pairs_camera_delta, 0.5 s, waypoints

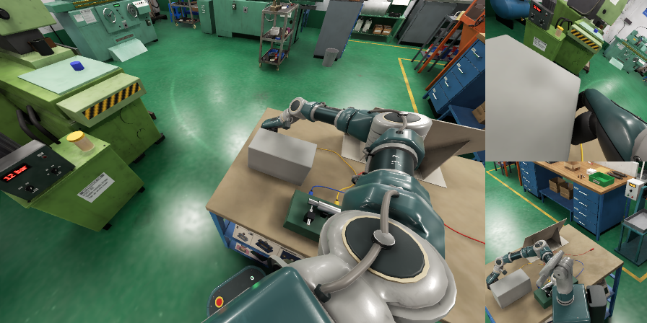R 118 -103 794, -6 69 72, -87 -38 30, 8, tips 14 33 125, 24 55 125, 7 57 125, -10 43 56, -22 42 51. Base. Head -30 52. Camera 616, 0 -61 -79

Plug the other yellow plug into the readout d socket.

position x=-2 y=+5 z=-2 rotation rx=-0.2 ry=-0.1 rz=+0.0 grip=-8 thumb thumb_x=+7 thumb_y=+27 thumb_z=-11 index index_x=-3 index_y=-13 index_z=-5 middle middle_x=-2 middle_y=-12 middle_z=-6 ring ring_x=+0 ring_y=+0 ring_z=+0 little little_x=+0 little_y=+0 little_z=+0 | base forward=-1 left=+0 turn_left=+0.0 | head pan=+0.1 tilt=+0.0
